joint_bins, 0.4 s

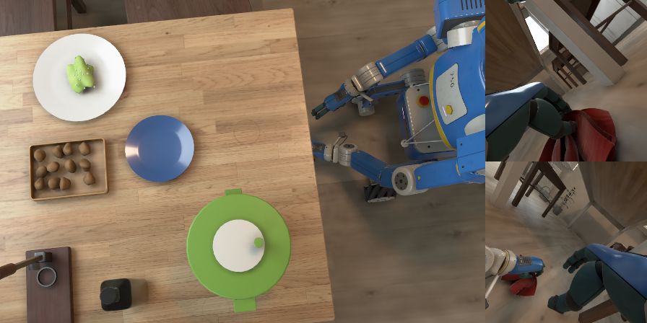R joints -14 13 -25 120 2 -50 5, 442 -89 235, 24 9 -97, 91 33 26, 62, tips 15 8 124, 21 85 125, 4 86 125. L joints 27 6 -77 38 -82 -42 141, 551 -13 50, 57 -17 -80, -76 24 -60, 12, tips 15 -34 124, 21 -60 126, 4 -62 125. Torso joints 94. Base. Camera 808 470 2160, -2 -21 -98, -99 11 0

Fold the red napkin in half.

128 128 128 128 128 128 128 164 128 128 128 128 128 128 128 128 128 128 128 127 127 127 128 130 0 128 124 128 128 133 128 128 133 128 128 128 128 128
